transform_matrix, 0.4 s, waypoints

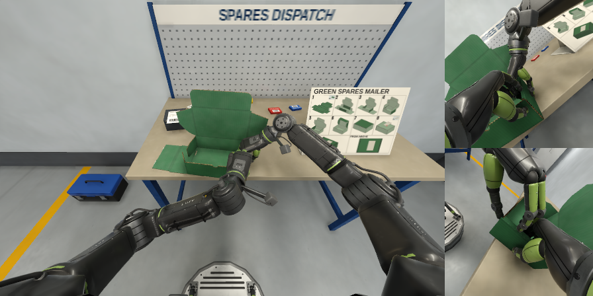R 512 -106 35, 0 3 -100, 0 100 3, 3, tips 15 38 124, 22 57 125, 4 56 124, -12 54 121, -28 55 109. L 454 -87 81, 51 -16 -85, -81 24 -53, 37, tips 15 -20 124, 21 -73 125, 4 -70 124, -13 -68 121, -28 -70 109. Base. Head 0 45. Camera 105 -1 532, 70 0 -71, 0 -100 0
right matrix: -1.000 0.000 -0.001 0.512 0.000 0.999 0.033 -0.106 0.001 0.033 -0.999 0.035; gripper: 0.003; thumb: 0.015 0.038 0.124; index: 0.022 0.057 0.125; middle: 0.004 0.056 0.124; ring: -0.012 0.054 0.121; little: -0.028 0.055 0.109
left matrix: -0.286 -0.814 0.506 0.454 -0.958 0.237 -0.159 -0.087 0.010 -0.531 -0.847 0.081; gripper: 0.037; thumb: 0.015 -0.020 0.124; index: 0.021 -0.073 0.125; middle: 0.004 -0.070 0.124; ring: -0.013 -0.068 0.121; little: -0.028 -0.070 0.109
base: 0.000 0.000 0.000
head: -0.001 0.787

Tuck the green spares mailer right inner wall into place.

right matrix: -0.996 -0.086 -0.005 0.506 -0.087 0.996 0.035 -0.105 0.002 0.035 -0.999 0.036; gripper: 0.000; thumb: 0.022 0.078 0.101; index: 0.019 0.032 0.113; middle: 0.004 0.044 0.118; ring: -0.011 0.051 0.119; little: -0.028 0.056 0.109
left matrix: -0.208 -0.837 0.507 0.449 -0.978 0.175 -0.113 -0.091 0.006 -0.519 -0.855 0.081; gripper: 0.021; thumb: 0.015 -0.026 0.123; index: 0.021 -0.068 0.125; middle: 0.004 -0.068 0.125; ring: -0.013 -0.066 0.121; little: -0.028 -0.067 0.109
base: 0.000 0.000 -0.001
head: -0.002 0.787
